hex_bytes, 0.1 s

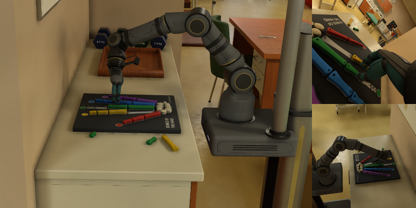R -118 606 1639, 0 100 -6, -3 -6 -100, 24, tips 12 21 104, 17 58 105, 3 57 105. Base. Camera 658, 1 35 94, 100 -4 0

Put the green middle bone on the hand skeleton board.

83B8457F88007F889EAE6800800800800800800800800800800800800
